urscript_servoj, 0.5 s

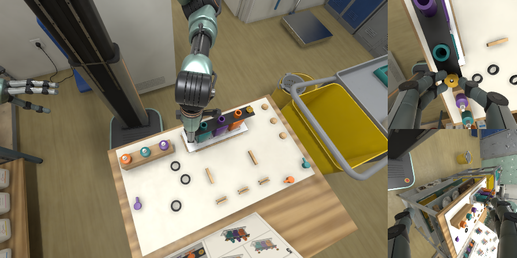R joints -42 8 136 55 -90 -83, 188 -77 196, -3 76 -65, 1 65 76, 126, tips 0 -75 146, 12 74 147, -12 74 147. L joints -15 37 119 37 -98 -170, 338 353 147, 0 -1 -100, 99 -13 0, 17, tips 0 18 146, 12 -17 147, -12 -15 146. Torso joints 945. Base. Camera 552 302 692, -37 11 -92, 17 98 5
servoj([-0.7348, 0.1422, 2.3734, 0.9638, -1.5669, -1.4475]) # right
rq_move(0) # right
set_thumb([0.000, -0.075, 0.146]) # right
set_index([0.012, 0.074, 0.147]) # right
set_middle([-0.012, 0.074, 0.147]) # right
servoj([-0.2694, 0.6529, 2.0816, 0.6385, -1.7126, -2.9655]) # left
rq_move(221) # left
set_thumb([0.000, 0.018, 0.146]) # left
set_index([0.012, -0.017, 0.147]) # left
set_middle([-0.012, -0.015, 0.146]) # left
set_torso([0.945])
set_base([0.000, 0.000, 0.0000])

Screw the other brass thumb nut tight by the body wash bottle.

servoj([-0.2692, 0.6716, 2.0891, 0.6553, -1.7177, -2.4418]) # left
rq_move(206) # left
set_thumb([0.000, 0.022, 0.145]) # left
set_index([0.012, -0.021, 0.147]) # left
set_middle([-0.012, -0.018, 0.146]) # left
set_base([0.000, 0.000, -0.0002])
